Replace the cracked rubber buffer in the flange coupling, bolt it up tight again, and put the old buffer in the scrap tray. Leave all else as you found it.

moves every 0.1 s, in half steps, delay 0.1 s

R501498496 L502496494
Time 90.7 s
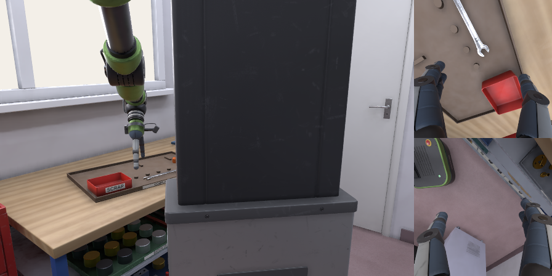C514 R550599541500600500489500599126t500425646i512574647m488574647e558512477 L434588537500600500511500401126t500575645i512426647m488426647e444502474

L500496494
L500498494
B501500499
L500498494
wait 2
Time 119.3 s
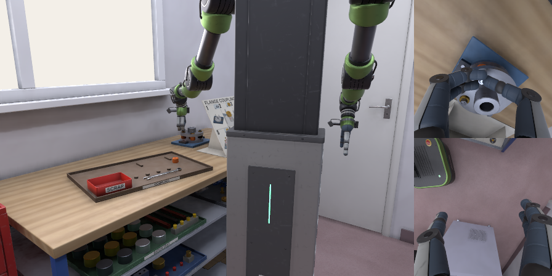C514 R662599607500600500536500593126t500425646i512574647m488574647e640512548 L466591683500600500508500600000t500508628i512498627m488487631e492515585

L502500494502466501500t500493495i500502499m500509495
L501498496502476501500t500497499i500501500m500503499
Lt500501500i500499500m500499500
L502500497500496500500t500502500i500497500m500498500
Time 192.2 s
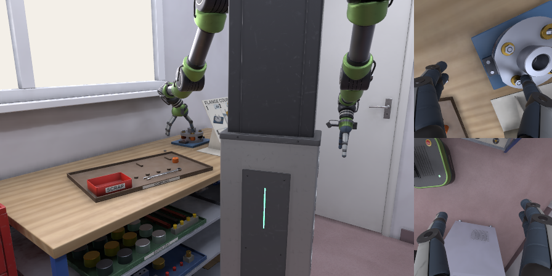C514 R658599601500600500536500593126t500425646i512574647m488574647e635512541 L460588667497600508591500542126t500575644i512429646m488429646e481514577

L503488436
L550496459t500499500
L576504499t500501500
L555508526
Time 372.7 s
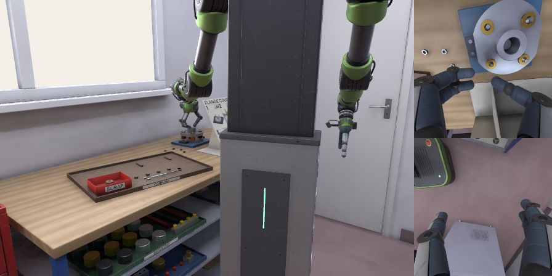C514 R657599601500600500536500593126t500425646i512574647m488574647e635512541 L478584663501600501574499567025t500521629i512479630m488479630e492525566

L472554390499458502500t500499500
L471560395499458502500t500500501i500501501m500501501
L473556403499462502500t500498500i500501500m500501500
L478546424499470502500t500500501i500500501m500500501
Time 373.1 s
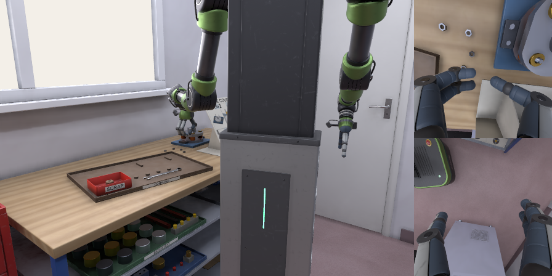C514 R657599601500600500536500593126t500425646i512574647m488574647e635512541 L473593645500600501556499583022t500520629i512481630m488481630e496534548

L485532445500478500500
L490518469
L497506483500494500500
hold
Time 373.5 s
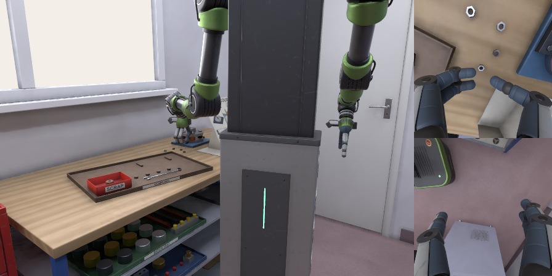C514 R657599601500600500536500593126t500425646i512574647m488574647e635512542 L470599637500600501545499589022t500520630i512481631m488481631e498536541

hold
hold
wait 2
L501500498500496500500
L501504498500490500500
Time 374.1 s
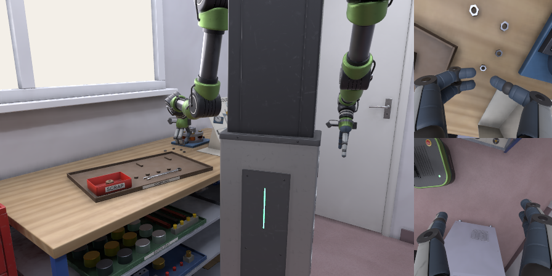C514 R657599601500600500536500593126t500425646i512574647m488574647e635512542 L471599636500600500544500590022t500520630i512481631m488481631e498536541

L501508498500480500500
L501512498500472500500
L501514498500464500500
L501516498500460500500
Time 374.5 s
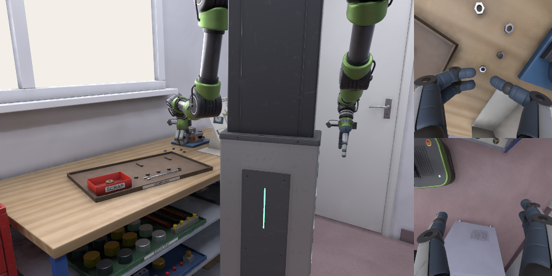C514 R657599601500600500536500593126t500425646i512574647m488574647e635512542 L471601637500600500531500595022t500520630i512481631m488481631e499537540

L501518498500458500500
L501518498500460500500
L501520498502464501500
L501520498502468501500
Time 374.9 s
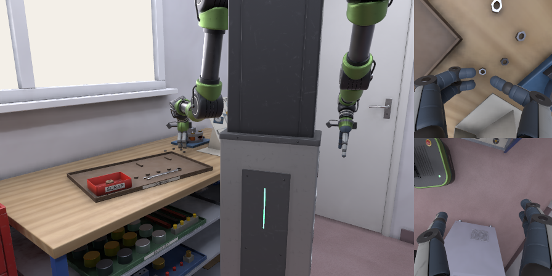C514 R657599601500600500536500593126t500425646i512574647m488574647e635512542 L471605637500600500506500600022t500520630i512481631m488481631e500537539

L500522497502478501500
L501520498500486500500
L500518497
L501512498
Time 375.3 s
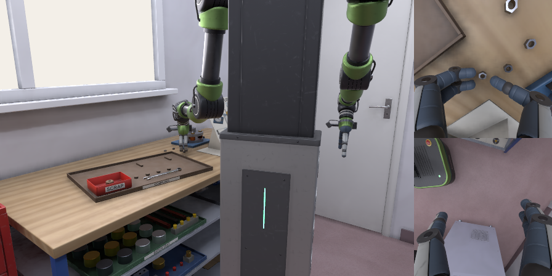C514 R657599601500600500536500593126t500425646i512574647m488574647e635512542 L471608637500600500497500600022t500520630i512481631m488481631e501537539

hold
hold
hold
Lt500496500i500505500m500505500
Lt500495500
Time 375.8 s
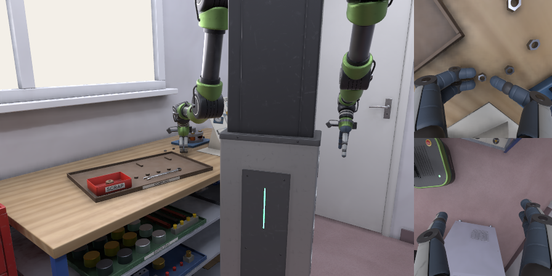C514 R657599601500600500536500593126t500425646i512574647m488574647e635512542 L471609637500600500497500600018t500518630i512483631m488483631e501537539

Lt500495500i500506500m500506500
Lt500495500i500506500m500506500
Lt500495500i500506500m500506500
Lt500495500i500506500m500506500
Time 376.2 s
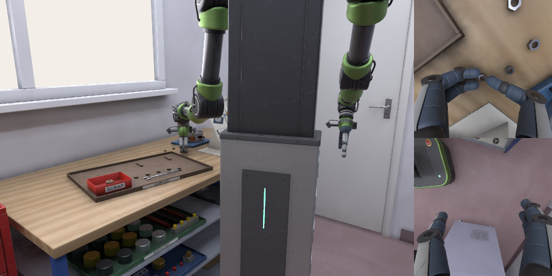C514 R657599601500600500536500593126t500425646i512574647m488574647e635512542 L471609637500600500497500600007t500513630i512489631m488489631e501537539

Lt500495500i500506500m500506500
Lt500495499i500506499m500505499
Lt500499499i500502499m500502499
Lt500497498i500503497m500503497
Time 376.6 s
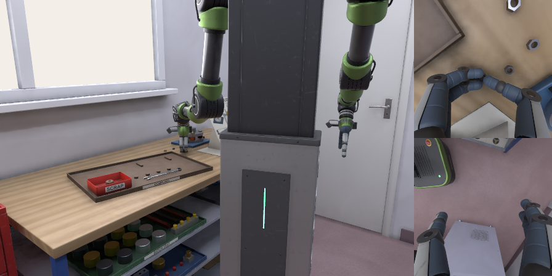C514 R657599601500600500536500593126t500425646i512574647m488574647e635512542 L471609637500600500497500600000t500508629i512493632m488493632e501537539

Lt500498498
L500496497t500495498i500504498m500504498
L500490497i500505498m500505498
L500472497
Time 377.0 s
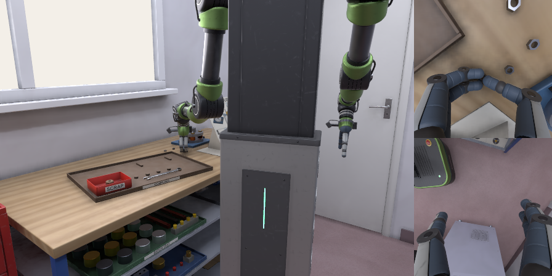C514 R657599601500600500536500593126t500425646i512574647m488574647e635512542 L471608637500600500497500600000t500509629i512493631m488493631e501537539

L501452498t500494497i500505497m500506497
L502428501500502500500t500493495i500506496m500506496
L503416507500506500500
L506418519502516501500
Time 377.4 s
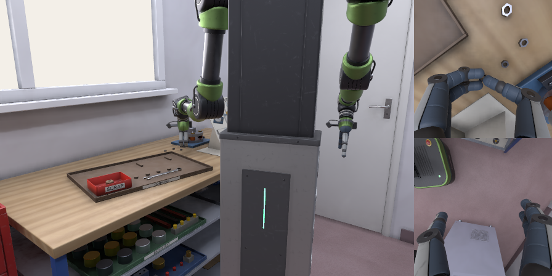C514 R657599601500600500536500593126t500425646i512574647m488574647e635512542 L471599637500600500498500600000t500509629i512493631m488493631e501537538

L510432531500526500500t500491495i500507496m500507496
L512452545500534500500
L515466555500540500500
L518474559500544500500
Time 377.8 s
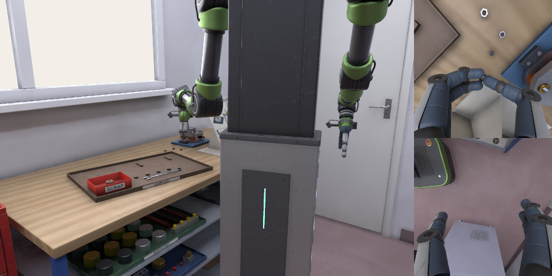C514 R657599601500600500536500593126t500425646i512574647m488574647e635512542 L473589644500600500516500599000t500509630i512494631m488494631e499535545

L518474559500544500500
L519474557501544498500
L519472557501544498500
L519474557501546498500
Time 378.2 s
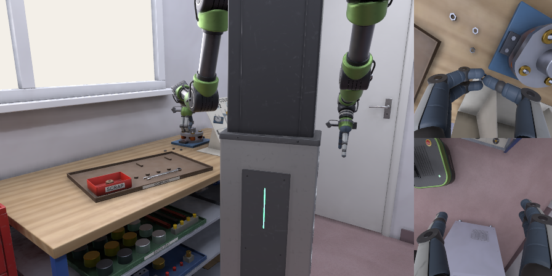C514 R657599601500600500536500593126t500425646i512574647m488574647e635512541 L476585654500600500541500591000t500509630i512494631m488494631e496531555

L518476559502546501500
L518482559500544500500
L518486559500544500500
L515494555500540500500
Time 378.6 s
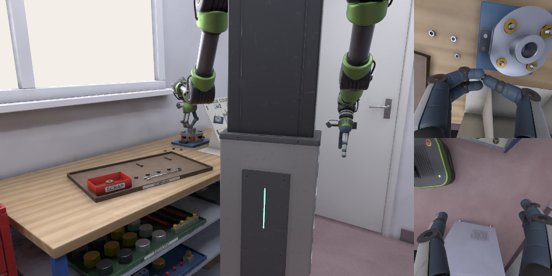C514 R657599601500600500536500593126t500425646i512574647m488574647e635512541 L479583665500600500563500577000t500509630i512494631m488494631e493524568

L514502546500536500500
L510514531500526500500
L506520519501516498500
L504520508
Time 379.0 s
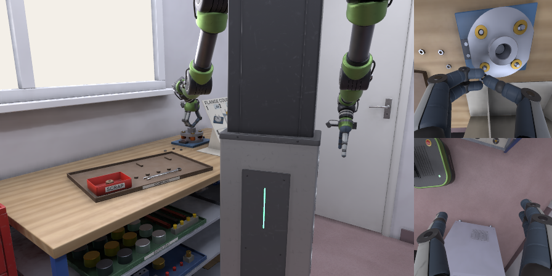C514 R657599601500600500536500593126t500425646i512574647m488574647e635512541 L481585672500600500576500565000t500509630i512494631m488494631e491517577

L502516501
hold
hold
hold
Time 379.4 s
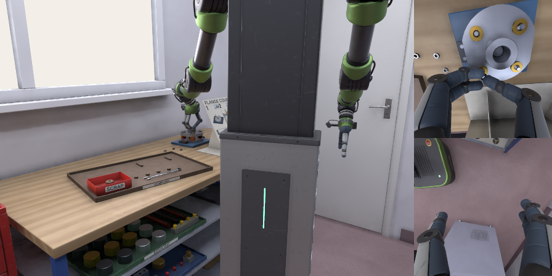C514 R657599601500600500536500593126t500425646i512574647m488574647e635512541 L481587672500600500577500564000t500509630i512494631m488494631e491516578

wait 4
L501498498
L501500498
L501504498
L501506496
L501508496
